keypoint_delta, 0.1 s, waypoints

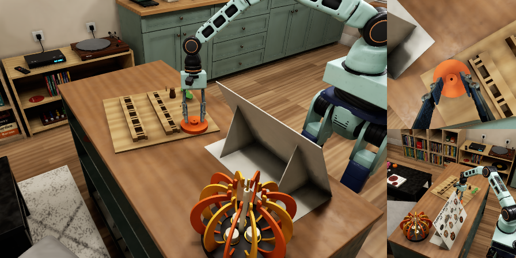R 4 662 1017, 2 98 -21, -100 0 -9, 51. Base. Camera 716, 0 58 82, 100 0 0

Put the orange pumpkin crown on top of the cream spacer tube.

R500505500500500499500499500 B500500500
